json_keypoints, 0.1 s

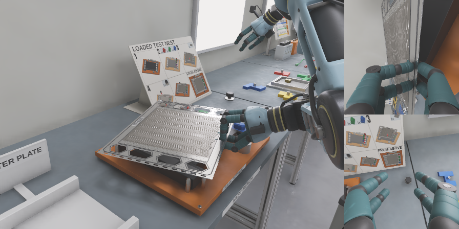R 520 -238 273, 64 7 -76, 10 -99 0, 50, tips 19 -33 131, 19 33 131, -19 33 131, -19 -33 131. L 219 216 131, 77 47 -42, -37 -21 -91, 0, tips 19 18 133, 19 11 111, -19 13 110, -19 20 131. Base. Camera -183 688 449, 71 -57 -41, -61 -79 4
{"right": {"points": [442.7, -246.1, 364.3, 516.2, -203.6, 272.6, 523.3, -273.1, 272.6], "thumb": [18.6, -33.1, 131.2], "index": [18.6, 32.9, 131.4], "middle": [-18.6, 32.9, 130.9], "ring": [-18.6, -33.0, 130.9]}, "left": {"points": [125.8, 159.4, 181.8, 215.1, 213.5, 121.8, 222.4, 217.7, 139.9], "thumb": [18.6, 17.8, 132.6], "index": [18.6, 11.5, 110.8], "middle": [-18.6, 12.7, 110.1], "ring": [-18.6, 20.4, 130.7]}, "base": [0.0, 0.0, 0.000]}

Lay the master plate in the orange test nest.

{"right": {"points": [442.5, -246.4, 364.6, 515.9, -203.7, 272.8, 523.0, -273.4, 272.9], "thumb": [18.6, -32.8, 131.1], "index": [18.6, 32.9, 131.3], "middle": [-18.6, 32.6, 130.9], "ring": [-18.6, -32.9, 130.9]}, "left": {"points": [130.3, 143.2, 178.8, 229.1, 178.7, 119.7, 237.0, 181.2, 137.8], "thumb": [18.6, -0.4, 125.5], "index": [18.6, 18.5, 106.3], "middle": [-18.6, 19.2, 104.5], "ring": [-18.6, 8.8, 126.7]}, "base": [0.2, -0.1, 0.000]}
